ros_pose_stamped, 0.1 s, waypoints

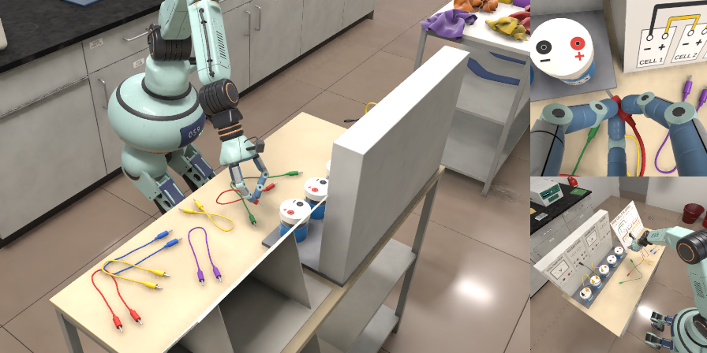R 497 -404 126, 52 -25 -82, -66 -72 -20, 7, tips 0 -10 143, 12 5 144, -12 4 144. Base. Camera 1004 -1303 984, -37 70 -61, 88 48 2
pose: {position: {x: 0.4970, y: -0.4039, z: 0.1265}, orientation: {x: 0.878, y: -0.371, z: 0.302, w: 0.016}}
gripper: {position: 0.0074}
thumb: {thumb_x: 0.0000, thumb_y: -0.0096, thumb_z: 0.1433}
index: {index_x: 0.0123, index_y: 0.0047, index_z: 0.1440}
middle: {middle_x: -0.0116, middle_y: 0.0042, middle_z: 0.1443}
base: {forward: 0.0000, left: 0.0000, turn_left: 0.000}

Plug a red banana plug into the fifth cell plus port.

pose: {position: {x: 0.5031, y: -0.4006, z: 0.1344}, orientation: {x: 0.902, y: -0.315, z: 0.291, w: 0.051}}
gripper: {position: 0.0000}
thumb: {thumb_x: 0.0000, thumb_y: -0.0088, thumb_z: 0.1423}
index: {index_x: 0.0056, index_y: 0.0032, index_z: 0.1410}
middle: {middle_x: -0.0053, middle_y: 0.0030, middle_z: 0.1409}
base: {forward: -0.0005, left: -0.0003, turn_left: 0.000}
